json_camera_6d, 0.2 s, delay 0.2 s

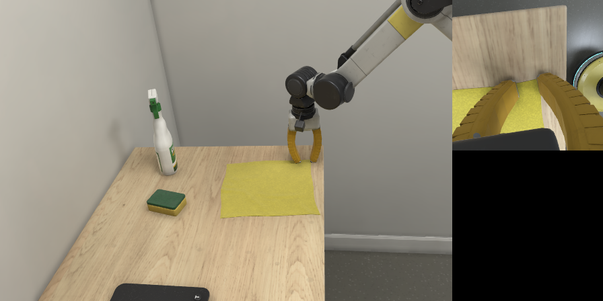R 243 29 1392, 12 84 53, 99 -6 -13, 28. Camera 792, -12 -84 -53
{"arm": {"position": [0.243, 0.029, 1.392], "rotation": [0.080, -0.541, 0.837, 0.989, -0.062, -0.135], "gripper": 0.028}}

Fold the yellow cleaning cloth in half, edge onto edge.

{"arm": {"position": [0.243, 0.028, 1.391], "rotation": [0.081, -0.540, 0.838, 0.988, -0.066, -0.138], "gripper": 0.025}}
